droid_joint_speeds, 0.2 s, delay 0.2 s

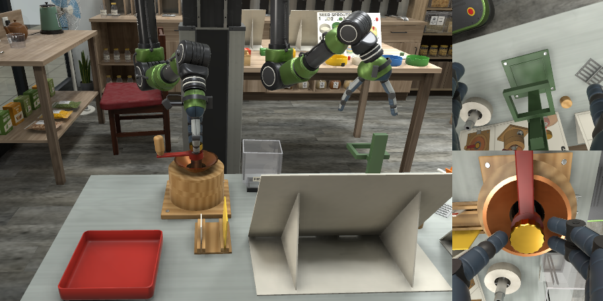R joints -27 -2 119 -16 -80 -157, 458 -57 922, 0 1 -100, -100 -4 0, 42, tips 0 -30 145, 12 29 147, -12 29 147. L joints 32 -3 133 -23 -96 -152, 365 448 990, 0 0 -100, 36 93 0, 126, tips 0 75 145, 12 -74 147, -12 -74 147. Torso joints 656. Base. Camera 1419 -36 1356, -90 6 -43, 6 100 1

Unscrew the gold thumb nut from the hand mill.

[-0.14, 0.32, -0.38, -0.74, -1.02, 1.47, 0.66, 0.000, 0.000, 0.000, 0.000, 0.000, 0.000, 0.000, 0.000, 0.000, 0.00, 0.00, 0.00, 0.00, 0.00, 0.00, 0.00, 0.000, 0.000, 0.000, 0.000, 0.000, 0.000, 0.000, 0.000, 0.000, 0.000, 0.000, 0.000, 0.00]
